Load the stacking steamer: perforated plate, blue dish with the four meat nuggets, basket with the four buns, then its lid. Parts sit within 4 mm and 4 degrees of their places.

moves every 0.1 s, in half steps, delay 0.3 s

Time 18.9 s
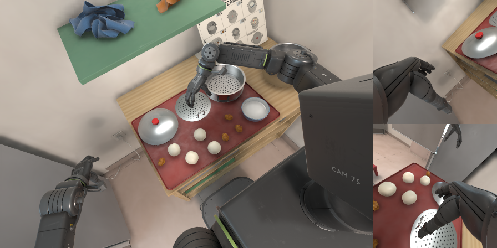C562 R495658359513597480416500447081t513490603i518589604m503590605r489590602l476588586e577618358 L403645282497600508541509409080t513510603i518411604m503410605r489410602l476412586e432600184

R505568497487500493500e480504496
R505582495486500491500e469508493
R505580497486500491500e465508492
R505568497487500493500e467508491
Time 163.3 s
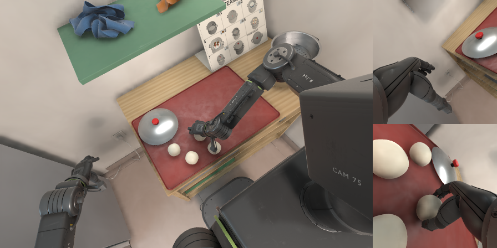C562 R491691334507597523405500531056t513506604i520575605m505574605r492534555l482533550e564612357 L403646282497600508541509409080t513510603i518411604m503410605r489410602l476412586e432600185

Rt500504500i500499500m500498500
Rt501510500i500497500m500496500r500500498l500500498
Rt501516499i499495500m500494499
Rr500500497l501500498
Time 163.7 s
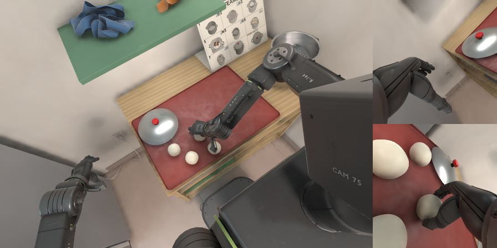C562 R491691334507597523405500531052t512508604i520572605m505571605r492534555l482533549e564612357 L403646282497600508541509409080t513510603i518411604m503410605r489410602l476412586e432600185

Ri499493500m500493499l501501498
Rr500500498
R502486500r500500498l500500498
R502464498t501514498r500500498l500500498
R502442498
R502432498r500500498l500500498e506452511
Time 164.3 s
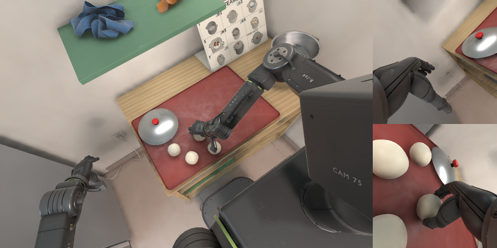C562 R491690334507597523405500531050t513509605i520572605m505571605r492534551l483534546e564611357 L403646282497600508541509409080t513510603i518411604m503410605r489410602l476412586e432600185

R502442500
R502464500
Rr500501498l500501499
hold
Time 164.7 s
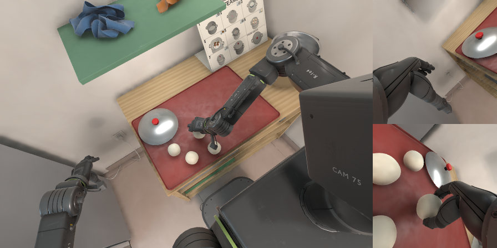C562 R491680334507597523405500531050t513509604i520572605m505571605r492534549l482533544e565605359 L403646282497600508541509409080t513510603i518411604m503410605r489410602l476412586e432600185

hold
R518492512
R537484527500502500500r499501499l500501499
R560476546500504500500
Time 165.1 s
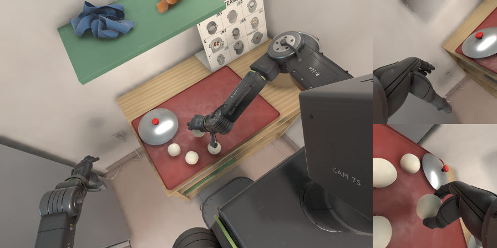C562 R491678334507597523405500531049t513509604i520572605m505571605r492534548l482534543e565603359 L403646282497600508541509409080t513510603i518411604m503410605r489410602l476412586e432600185

R575468561500506500500e589466513
R592462575500508500500e614452511
R605456584500510500500e633448502
R613452590500510500500e646448487
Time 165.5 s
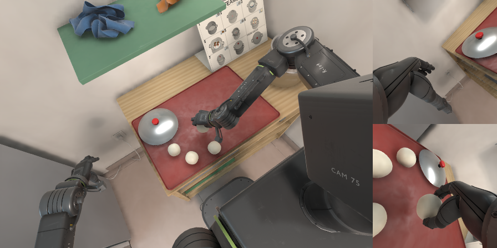C562 R499675341508597523405500532049t513510604i520572605m505571605r491535547l482535542e576600361 L403646282497600508541509409080t513510603i518411604m503410605r489410602l476412586e432600185

R617450593500510500500e651458471
R617450595500510498500e653476457
R617450595500510498500
R617450595500510498500e635498435
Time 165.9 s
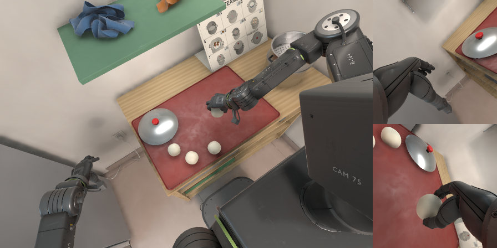C562 R518667357508597523407499538049t513510604i520572605m505571605r491535547l482535542e601591360 L403646282497600508541509409080t513510603i518411604m503410605r489410602l476412586e432600184

R617450595500510500500e618506429
R617450595500512500500
R617450595500510500500
R617450595500510498500
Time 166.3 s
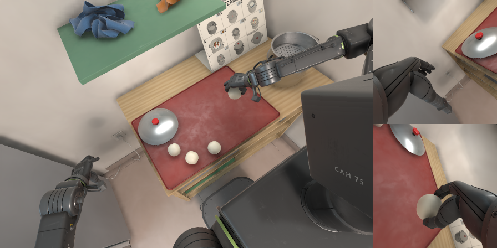C562 R539658374510597522410500543049t513510604i520572605m505571605r491535547l482535542e626590349 L403645282497600508541509409080t513510603i518411604m503410605r489410602l476412586e432600185

R617450595500510498500
R617450595500510498500
R617450595502510498500
R617448595502510500500
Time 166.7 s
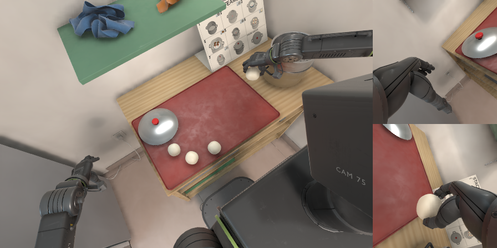C562 R559649391512597521413500549049t513510604i520572606m505571605r491535547l482535542e640592338 L403645282497600508541509409080t513510603i518411604m503410605r489410602l476412586e432600185

R617450595502510498500
R617450595500510498500
R615452594500510498500
R613458592500510498500
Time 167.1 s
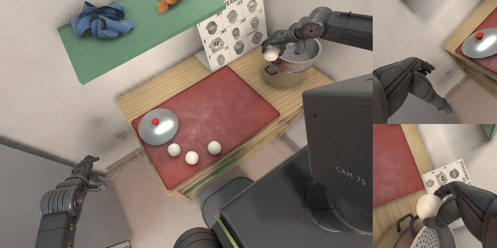C562 R580641408512597520416500554049t513510604i520572606m505571605r491535547l482535542e644593333 L403645282496600508541509409080t513510603i518411604m503410605r489410602l476412586e432600185

R610470589502510498500
R594504576502510498500
R573540559e468490532 Le498500502
R545568536
